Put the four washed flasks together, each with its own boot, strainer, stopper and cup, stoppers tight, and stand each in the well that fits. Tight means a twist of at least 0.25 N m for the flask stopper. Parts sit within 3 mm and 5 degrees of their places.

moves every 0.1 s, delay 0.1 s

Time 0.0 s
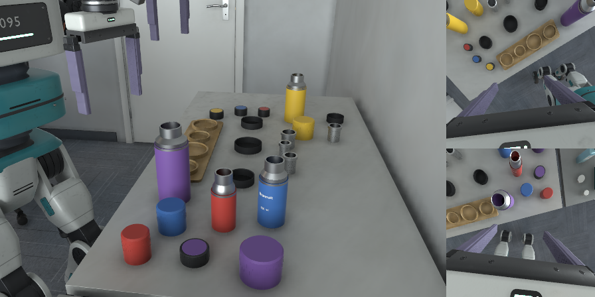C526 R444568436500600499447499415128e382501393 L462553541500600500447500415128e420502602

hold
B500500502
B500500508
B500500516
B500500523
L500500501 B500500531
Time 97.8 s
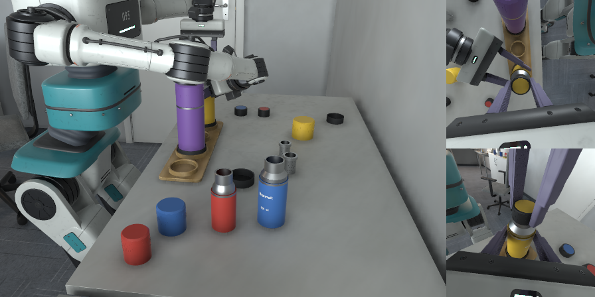C526 R483603554443550566576500565068e481550449 L485586551500600500405500531049e480539623

L500501500500553500500
L500501500500553500500e500498500
L500501500500553500500e498494503
L500501500500553500500
L500501499500553500500
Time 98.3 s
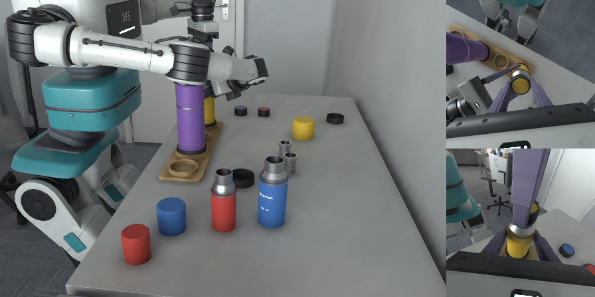C526 R483603554443549566576500565068e481550449 L484586551500600501474500597049e479538623

L500501499500553500500
L500501500500553500500e500501499
L500501500500553501500e499495501
L500501500500553501500e499494501
L500501500500553500500
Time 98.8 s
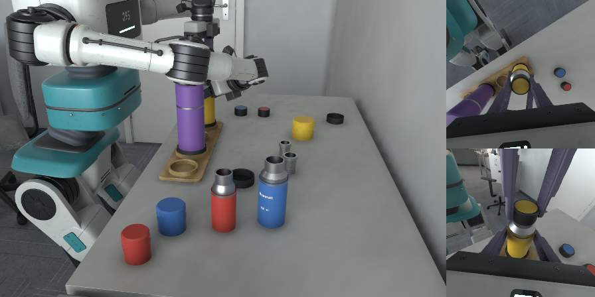C526 R483603554443549566576499565068e481550449 L484586551500600500567500574049e479538623

L500501499500553500500
L500501499500541500500
L500501499500519500500
L500501500500505500500
hold
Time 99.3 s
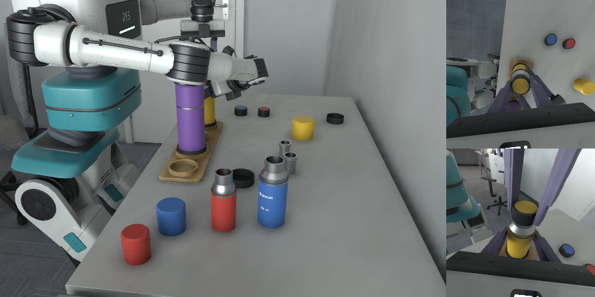C526 R483603554443549566576499565068e481550449 L484587551500600500599500516049e480540623

hold
L500501499500500500515
hold
hold
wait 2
L499500500500499500500
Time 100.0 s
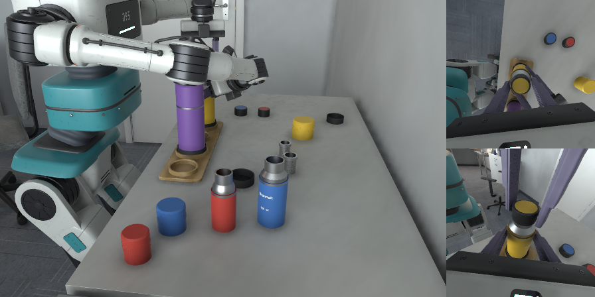C526 R483603554443550566576500566068e481550449 L484587551500600500599500515064e480540623

L500499500500487500500
L500498500500466500500e499494502
L500498500500452500500
L500499500500448500500
L501500500500447500500
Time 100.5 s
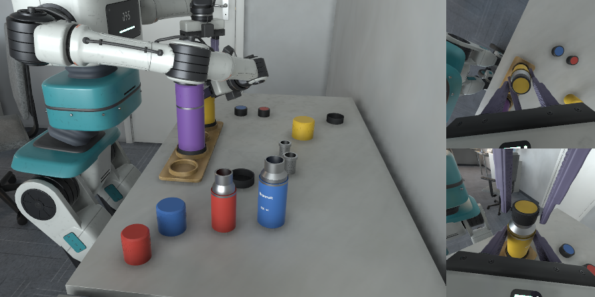C526 R483603554443550566576500566068e481550449 L484586551500600500577500563064e480538623

L501500500500446500500
L501499500500446500500e498495502
L500500500500447500500
L500500501500447500500
L500500501500447499500
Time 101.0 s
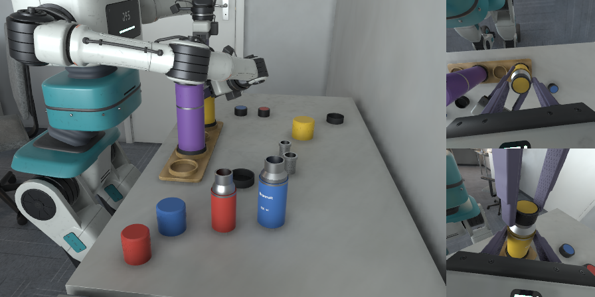C526 R483603554443550566576500566068e481550449 L484586550500600500488500599064e479536624

L500499500500447499500e498493502
L500500500500447500500
L500500500500447501500
L500500500500447501500
L500500500500447500500
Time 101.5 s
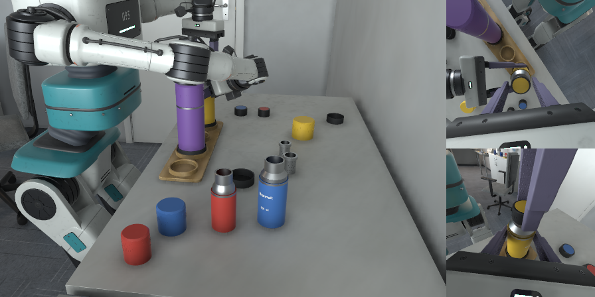C526 R483603554443550566576500566068e481550449 L485586551500600500410500543064e478534624

L500500500500447500500e499494499
L500500500500447500500
L500500500500446500500
L500500501500446500500
L500500501500447500500
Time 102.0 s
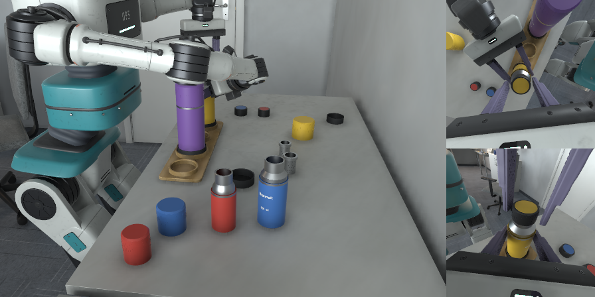C526 R483603554443550566576500566068e481550449 L485586551500600500416500446064e477532625

L499500500500447500500e499495500
L499500499500447500500
L500500500500447500500
L500500500500447500500e499494500
L500500500500447500500
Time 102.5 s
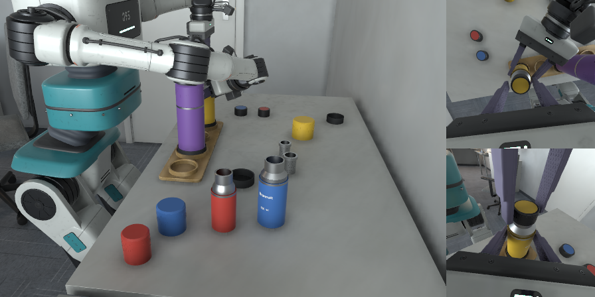C526 R483603554443550566576500566068e481550449 L485586552500600500500500400064e477529625

L500500500500447500500
L500500500499447500500
L500500500499447500500
L500500499500447500500e499494500
L500500499500446500500
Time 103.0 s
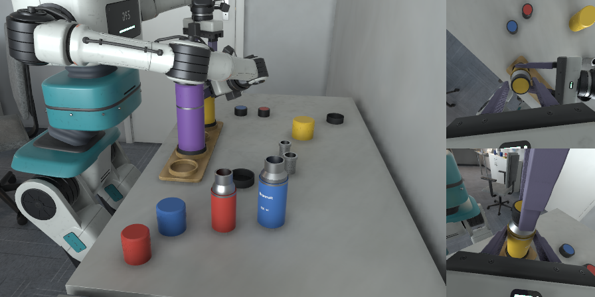C526 R483603554443550566576500566068e481550449 L484586552500600500584500446064e476527625

L500500499500458500500e498491500
L499500500500480500500
L500500500
hold
hold
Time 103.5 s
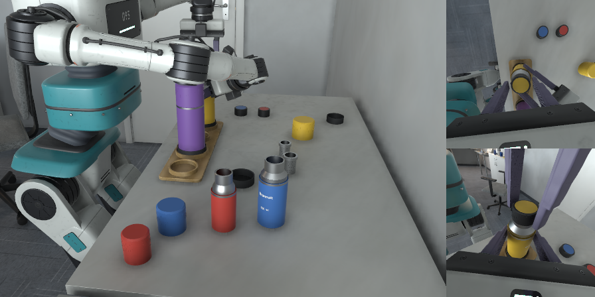C526 R483603554443550566576500566068e481550449 L484586551500600500600500492064e476525625

L500500500500500500460
L500500500500500500460
L500500500500500500460
L500500500500500500460
L500500500500500500490
L500500500500500500490
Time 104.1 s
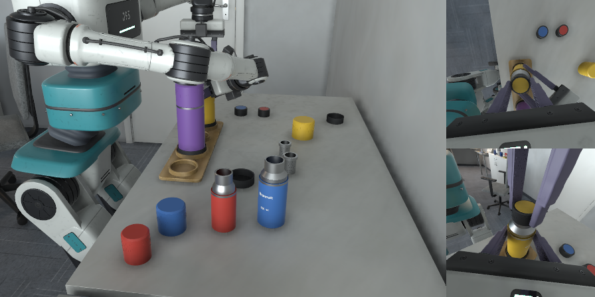C526 R483603554443550566576500566068e481550449 L484586551500600500600500492050e476525625

L500500500500512500490
L500500501500534500500
L500500501500549500500
L500500501500553500500
R500500500 L500500500500554500500
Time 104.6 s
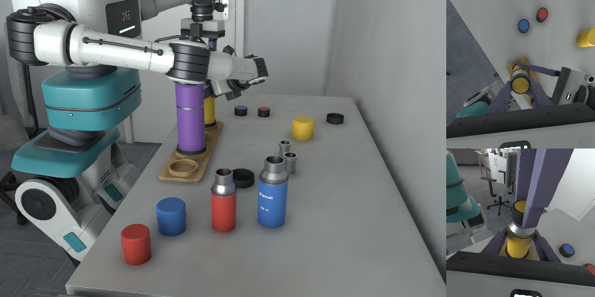C526 R483603554443550566576500565068e481550449 L484586551500600500575500434050e476527625

L501500500500554500500e501502499
L501500500500553500500
L500500500500553500500
L500501500500554500500
L500501500500554500500e501503499
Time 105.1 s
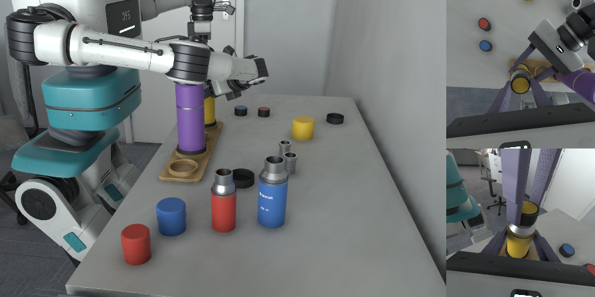C526 R483603554443549566576500565068e481550449 L485586551500600500484500401050e477529625

L500500500500554500500
L500500500500554500500
L500500500500553500500
L500500499500553500500e501501499
L500500499500554500500
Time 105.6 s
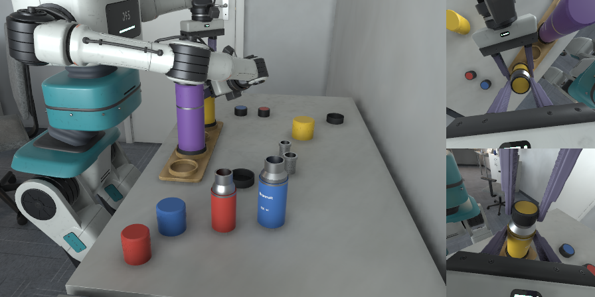C526 R483603554443549566576499566068e481550449 L485586551500600500408500461050e477531625

L500500499500554500500
L500500500500554500500
L500500500500554500500
L499500500500554500500e501501498
L499500499500554500500
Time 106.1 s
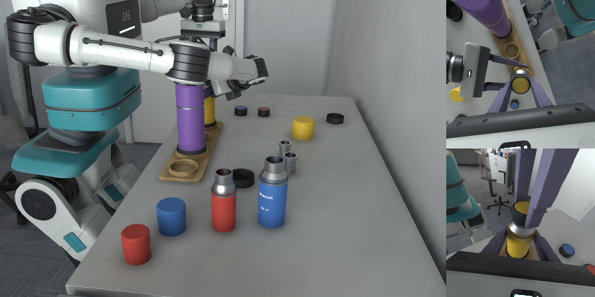C526 R483603554443549566575499566068e481550449 L485587551500600500418500558050e478533625

L499500499500553500500
L500500500500553500500
L500500500500554500500
L500501500500554500500e500500499
L499500500500554500500
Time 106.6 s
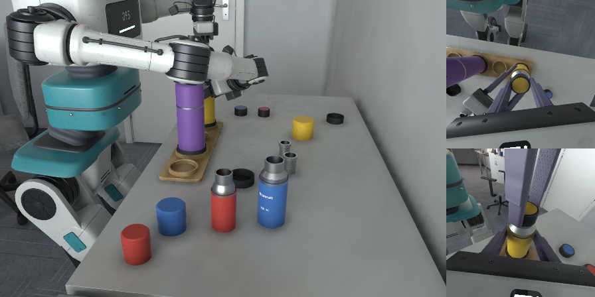C526 R483603554443550566575499566068e481550449 L484587551500600500505500600050e478535624

L499500500500554500500
L499500500500554500500
L499500500500554500500
L500500500500550500500
L500500500501543500500
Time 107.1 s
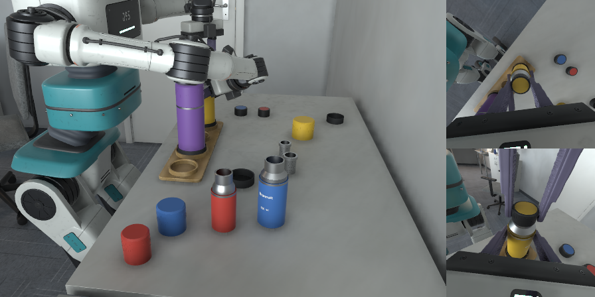C526 R483603554443550566576499566068e481550449 L484587551501600500587500550050e479538624

L499501501500538500500
L499501501500527500500e501509498
L499500501500512500500
hold
hold
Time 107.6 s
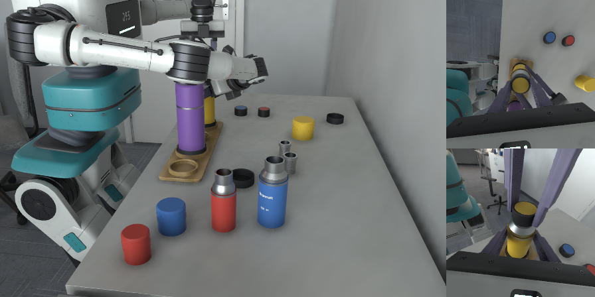C526 R483603554443550566576500566068e481550449 L484587551500600499599500512050e479540623

L500500501501500500515
L500500501501500500514
hold
hold
hold
hold
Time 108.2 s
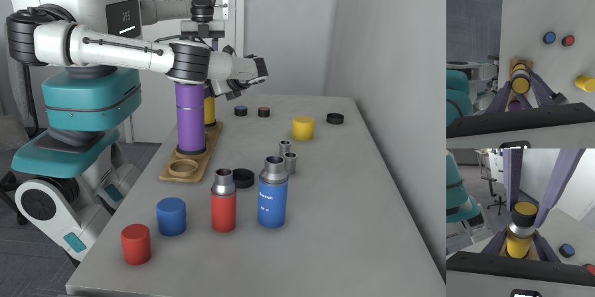C526 R483603554443550566576500566068e481550449 L484587552500600500599500512064e480540623

L500500499500495500500
L500500499500475500500
L500500499500456500500
L501500500500448500500
L501500500500447500500
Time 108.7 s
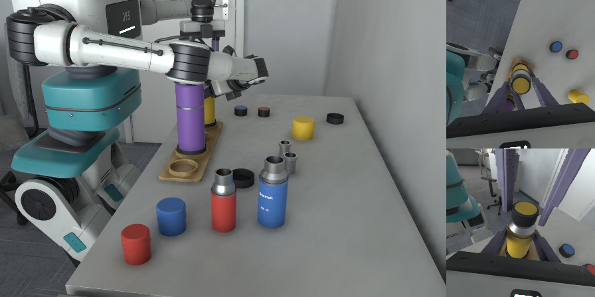C526 R483603554443550566576500566068e481550449 L484587551500600500584500554064e480540623

L500500500500446500500
L500500500500446500500
L500500500500447499500e499492502
L500500500500447499500
L500500500500446500500
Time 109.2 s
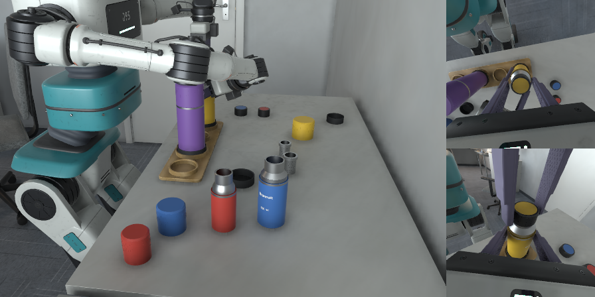C526 R483603554443550566576500566068e481550449 L484587550501600501499499600064e479537623

L500500501500446500500
L500500500500447500500
L500500500500447500500
L500500500500447500500
L500500500500446500500e498494502
